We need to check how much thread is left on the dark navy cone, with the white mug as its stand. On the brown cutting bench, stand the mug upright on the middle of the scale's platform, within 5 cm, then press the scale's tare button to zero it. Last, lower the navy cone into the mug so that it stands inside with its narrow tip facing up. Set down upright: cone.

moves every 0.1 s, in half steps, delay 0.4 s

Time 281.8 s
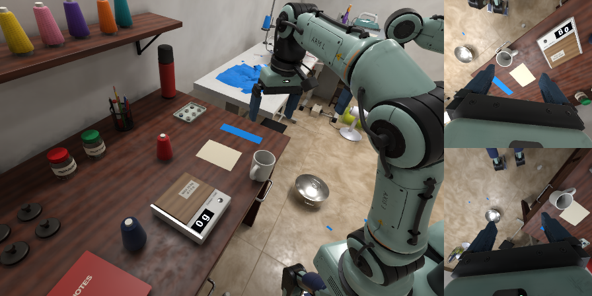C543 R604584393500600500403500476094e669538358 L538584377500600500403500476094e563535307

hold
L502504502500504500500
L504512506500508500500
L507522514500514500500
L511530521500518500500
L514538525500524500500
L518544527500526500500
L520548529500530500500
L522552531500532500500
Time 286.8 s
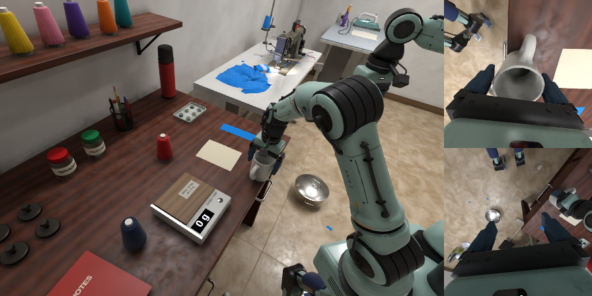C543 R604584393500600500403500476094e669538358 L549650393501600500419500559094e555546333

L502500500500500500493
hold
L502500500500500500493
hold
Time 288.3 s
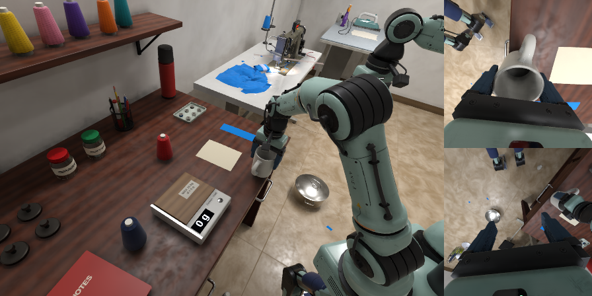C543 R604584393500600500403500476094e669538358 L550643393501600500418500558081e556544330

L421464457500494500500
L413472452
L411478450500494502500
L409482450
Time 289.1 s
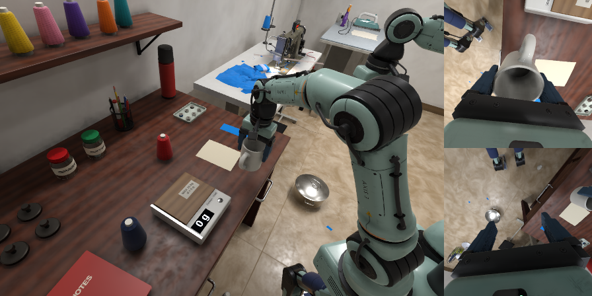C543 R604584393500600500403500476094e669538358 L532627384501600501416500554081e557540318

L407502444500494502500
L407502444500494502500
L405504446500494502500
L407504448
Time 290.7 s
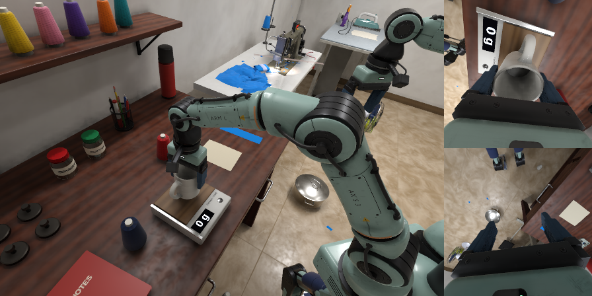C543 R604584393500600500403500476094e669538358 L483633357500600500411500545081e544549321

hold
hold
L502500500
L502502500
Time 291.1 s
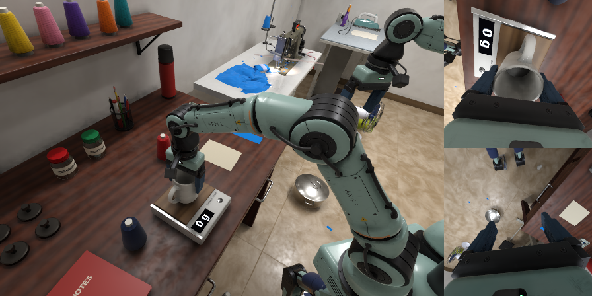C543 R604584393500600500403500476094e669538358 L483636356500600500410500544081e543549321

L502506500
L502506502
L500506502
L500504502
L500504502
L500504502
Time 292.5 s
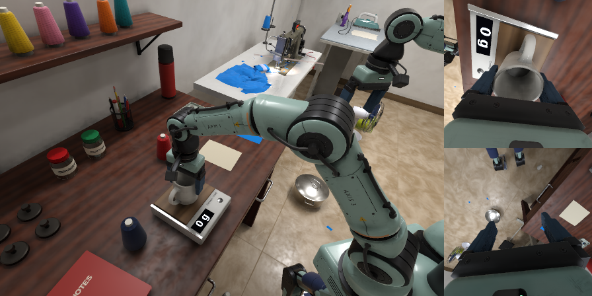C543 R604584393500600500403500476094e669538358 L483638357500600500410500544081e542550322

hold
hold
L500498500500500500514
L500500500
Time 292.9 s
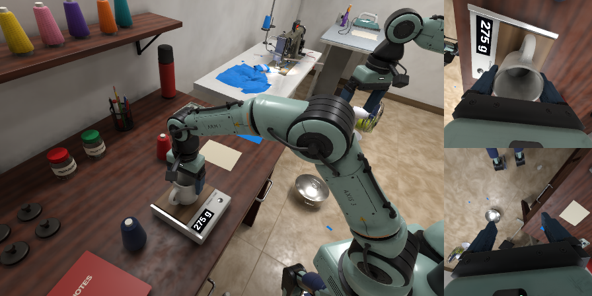C543 R604584393500600500403500476094e669538358 L483638357500600500410500544081e542550322

hold
hold
hold
L500492500
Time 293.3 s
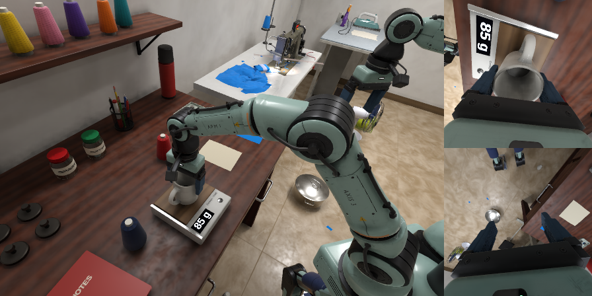C543 R604584393500600500403500476094e669538358 L483638357500600500410500544094e543550322

L500480500
L500464498
L500450498
L500438498
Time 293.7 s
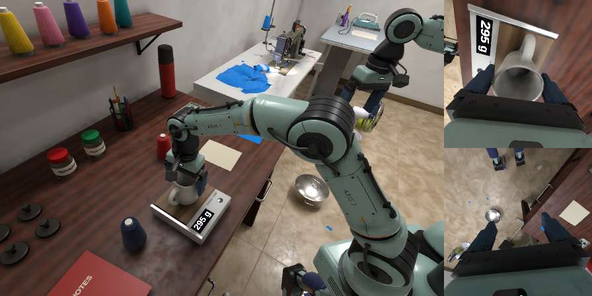C543 R604584393500600500403500476094e669538358 L483638357500600500410500544094e542550322

L502432498
L502434500
L502442500
L502458502
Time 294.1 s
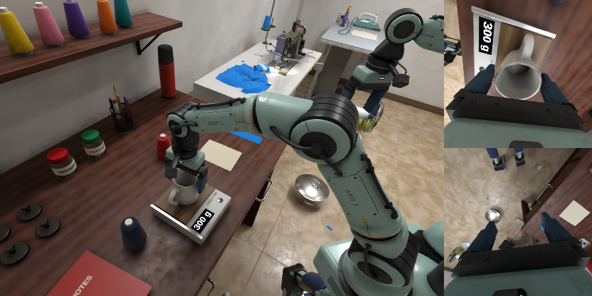C543 R604584393500600500403500476094e669538358 L483634357500600500410500544094e543549321

hold
L502488500
hold
L500498500
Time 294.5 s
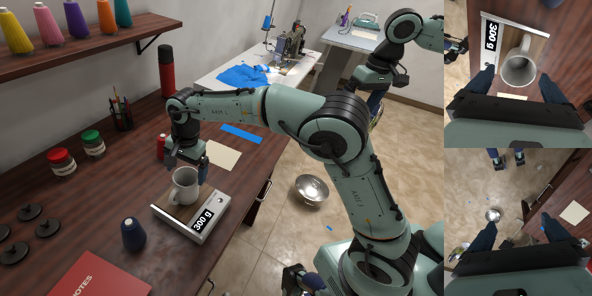C543 R604584393500600500403500476094e669538358 L483624356500600500410500544094e546547320

hold
L500500500500500500460
L504500500500496500460
L510498499502490500460
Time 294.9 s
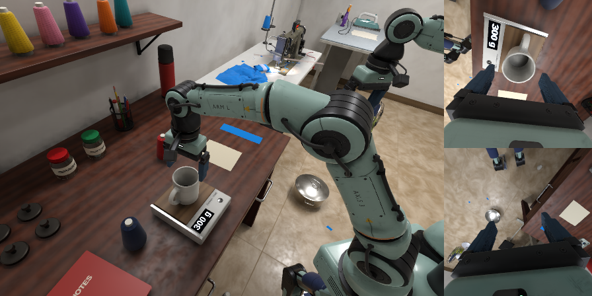C543 R604584393500600500403500476094e669538358 L483621357500600500410500544094e546546319

L518496499502482500460
L524496500500476500460
L528496500500472500480
L534498500500468500500
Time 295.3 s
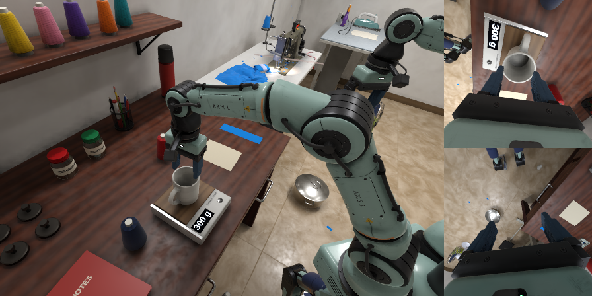C543 R604584393500600500403500476094e669538358 L484621357500600500410500543049e546546319

L538498500500464500500
L544498497500460500500
L546498495500456500500
L549496493500454498500
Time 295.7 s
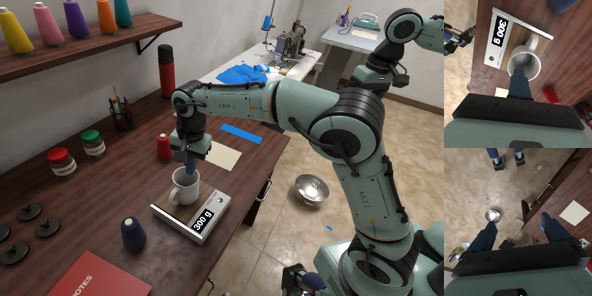C543 R604584393500600500403500476094e669538358 L487621356500600500405500532000e548544318

L550498495500452498500
L550500495500452498500
L552504497500450500500
L552510497500448500500
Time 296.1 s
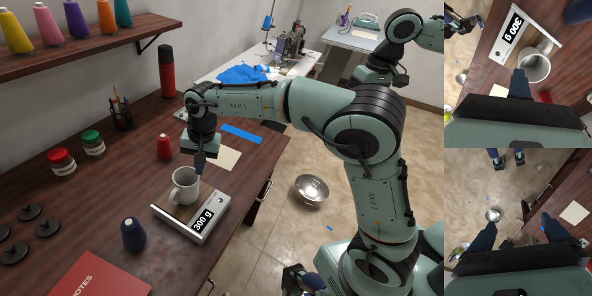C543 R604584393500600500403500476094e669538358 L495620356500600500400500508000e553541314

L550518497500448500500
L546528495500446498500
L538538496500446498500
L530546498500446500500
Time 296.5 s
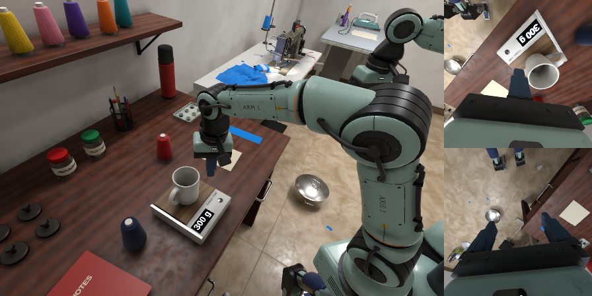C543 R604584393500600500403500476094e669538358 L502621355500600501402500482000e557538309

L522550499500446500500
L512552499500448500500
L506554498500448500500
L502552498500450500500
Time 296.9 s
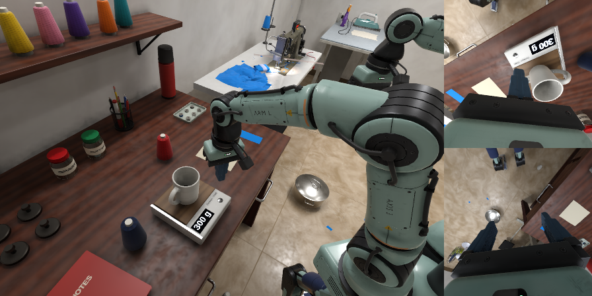C543 R604584393500600500403500476094e669538358 L509626355500600501411501455000e559537307

L500552500500452500500
L500550500500454500500
L498548502500456500500
L498546502500460500500
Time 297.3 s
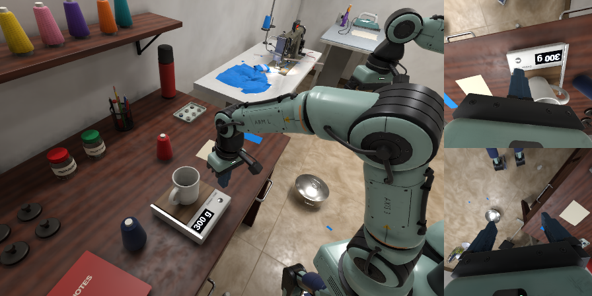C543 R604584393500600500403500476094e669538358 L510633355500600501424500435000e558537309

L496542502500462500500
L498538500500466500500
L498532500500470500500
L498528500500474500500
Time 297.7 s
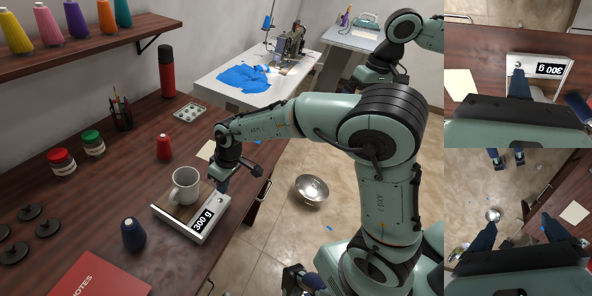C543 R604584393500600500403500476094e669538358 L510641355500600500444500417000e555539312

L498522500500480500500
hold
hold
hold
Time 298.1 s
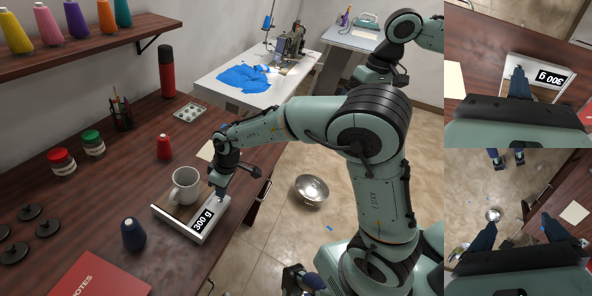C543 R604584393500600500403500476094e669538358 L510647355500600500459500409000e553541315

hold
hold
L502504500
L504508498
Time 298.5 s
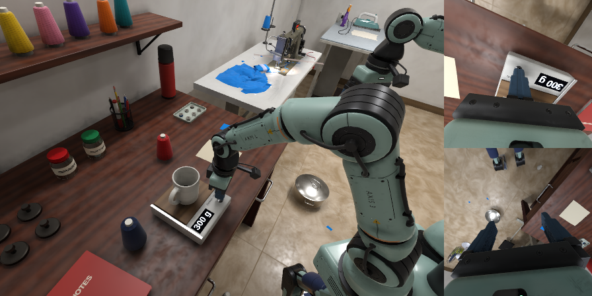C543 R604584393500600500403500476094e669538358 L510648355500600500464500407000e552542316

L506514498
L508516499
L508516499
L506514500
L502510500
L500508500
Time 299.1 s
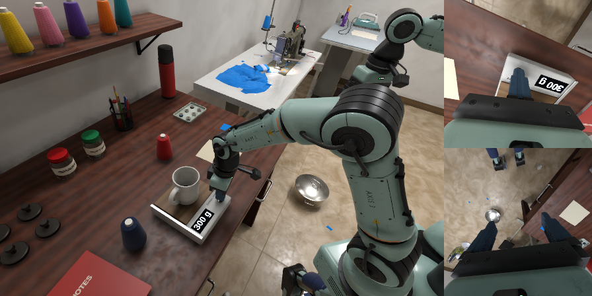C543 R604584393500600500403500476094e669538358 L510650355500600500464500407000e552542316

L500508502
L500508502
hold
L502506500
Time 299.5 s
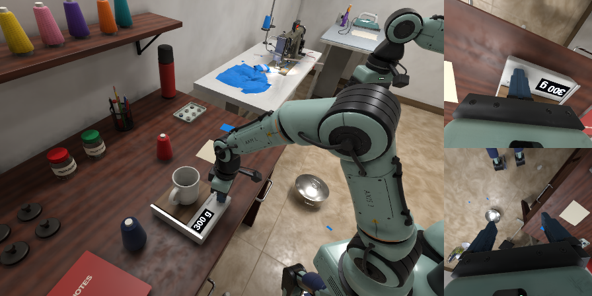C543 R604584393500600500403500476094e669538358 L511652355500600500464500407000e551542317

L500500500
hold
hold
hold
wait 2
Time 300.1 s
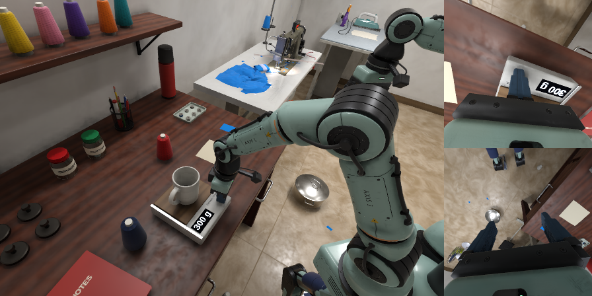C543 R604584393500600500403500476094e669538358 L511652355500600500464500407000e551542317

L502492500
L502482500
L502470500
L500464500
L500472500
L500482500
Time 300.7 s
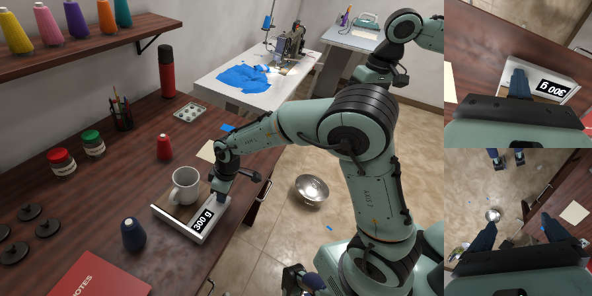C543 R604584393500600500403500476094e669538358 L511651355500600500464500407000e551542317

hold
hold
L500500500
hold
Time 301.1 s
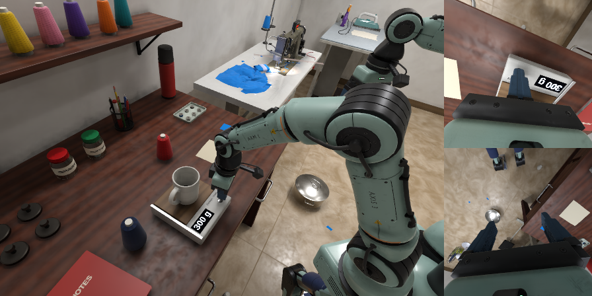C543 R604584393500600500403500476094e669538358 L511647355500600500464500407000e553541315

hold
hold
hold
hold
hold
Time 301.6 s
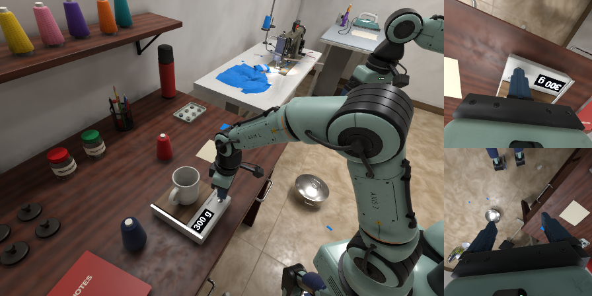C543 R604584393500600500403500476094e669538358 L511647355500600500464500407000e553541314

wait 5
L500486498502500500540
L500472498502500502540
L502456496502498504540
L502446496502498504529
L504438494502498504500
L505432492502498506500
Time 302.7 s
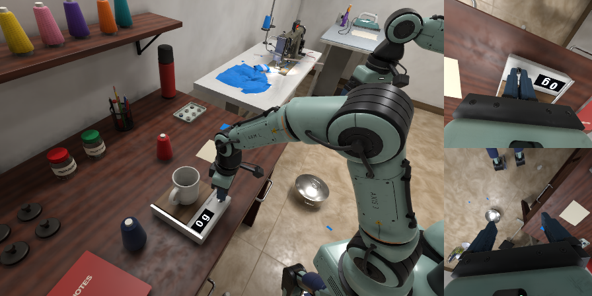C543 R604584393500600500403500476094e669538358 L511645354500600501464501407039e554540313

L503426490502498506500
L497420486502498506500
L483416481502498506500
L466418474501498508500
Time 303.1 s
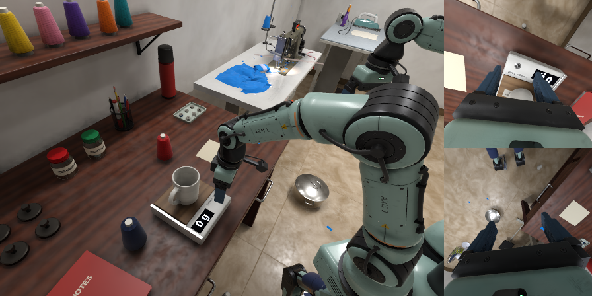C543 R604584393500600500403500476094e669538358 L512638354498600502465501406068e557538310

L450428463501498508500
L435440454501498508500
L423454447503498508500
L413468442503496508500
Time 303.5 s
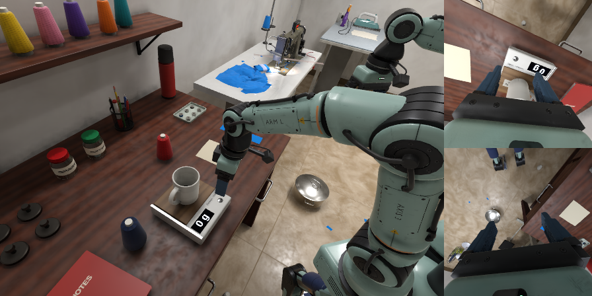C543 R604584393500600500403500476094e669538358 L510624351494600503466501406068e563535302

L409480442503496510500
L408488442501496510500
L405496444501498510500
L405500444503498510500
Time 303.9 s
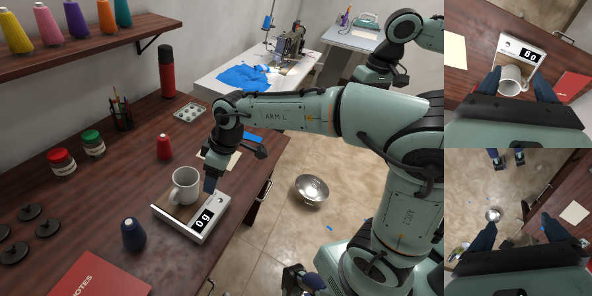C543 R604584393500600500403500476094e669538358 L499616344489599504467501406068e564534300

L405504444503498510500
L405506446503498510500
L407506450501498510500
L409508454501498510500
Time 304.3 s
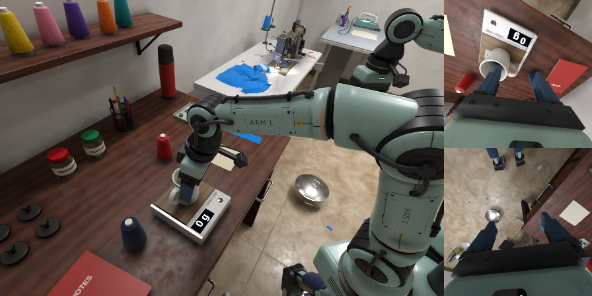C543 R604584393500600500403500476094e669538358 L485615335484599505469500405068e560536303

L412514458501496508500
L416522459503496508500
L426532465503496508500
L434540472503498508500
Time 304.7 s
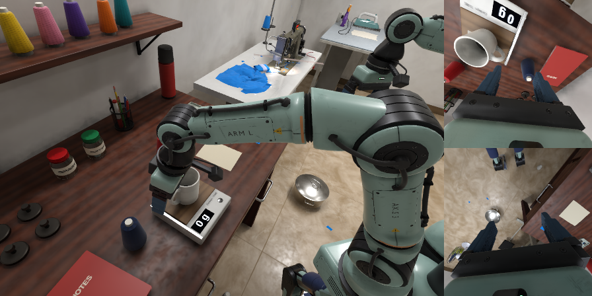C543 R604584393500600500403500476094e669538358 L471616328480598507470500405068e554539308

L449544483501498508500
L460548491
L474548498502498506500
L484544501
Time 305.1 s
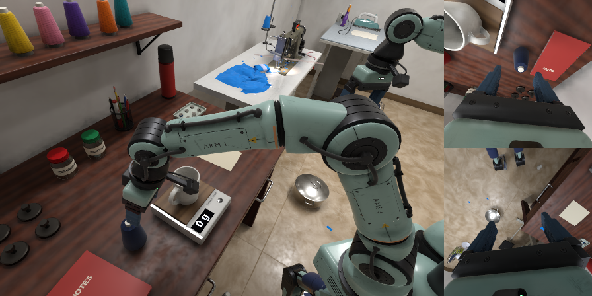C543 R604584393500600500403500476094e669538358 L459620322476597508472501404068e546545312

L492532503
hold
hold
hold
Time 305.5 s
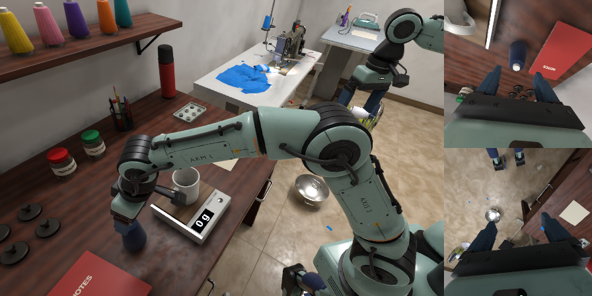C543 R604584393500600500403500476094e669538358 L454627321473596508472501404068e541549314

hold
L496506502
L494512504
L492522505
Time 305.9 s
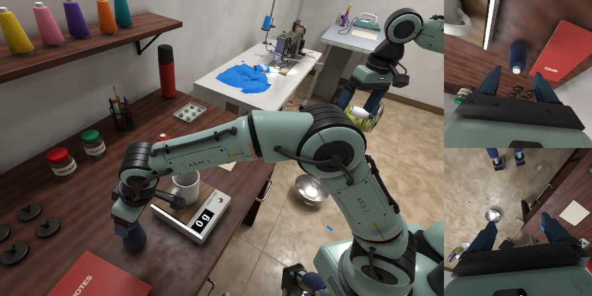C543 R604584393500600500403500476094e669538358 L453629321472596509473501404068e541549314

L492528507500500502500
L492534507
L492536507
L490538505
L492536505
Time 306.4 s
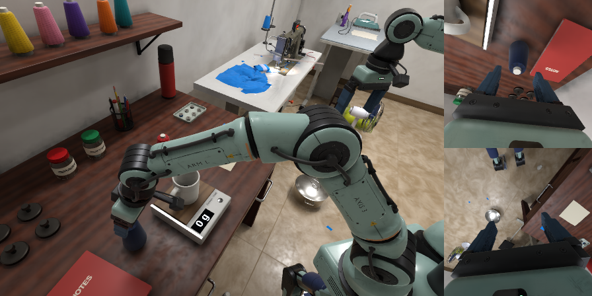C543 R604584393500600500403500476094e669538358 L452632322472596509473501404068e539551315

L490532505
L492526505498500500500
hold
L496508502
